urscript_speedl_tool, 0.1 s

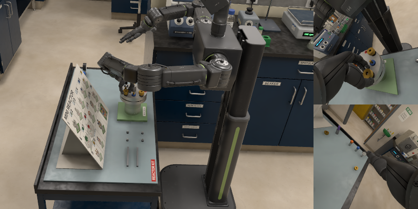R -41 938 1904, 0 100 1, -100 0 -5, 23, tips 46 87 62, 23 120 82, 4 126 90, -15 122 82, -33 103 72. L -66 979 1493, -1 100 0, -79 0 -61, 25, tips 14 -20 104, 20 -58 105, 5 -56 105, -8 -35 47, -18 -35 43. Base. Camera 1146, 5 57 82, 100 -8 0

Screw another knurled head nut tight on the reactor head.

speedl(in_tool([0.000, 0.000, 0.000, 0.00, 0.00, 0.00]), a=5) # right
rq_move(181) # right
set_thumb([0.000, 0.000, 0.000]) # right
set_index([0.000, 0.000, 0.000]) # right
set_middle([0.000, -0.021, 0.021]) # right
set_ring([0.000, 0.000, 0.000]) # right
set_little([0.000, 0.000, 0.000]) # right
speedl(in_tool([0.000, 0.000, 0.000, 0.00, 0.00, 0.00]), a=5) # left
rq_move(163) # left
set_thumb([0.000, 0.000, 0.000]) # left
set_index([0.000, 0.000, 0.000]) # left
set_middle([0.000, 0.000, 0.000]) # left
set_ring([0.000, 0.000, 0.000]) # left
set_little([0.000, 0.000, 0.000]) # left
set_base([0.000, 0.000, 0.00])
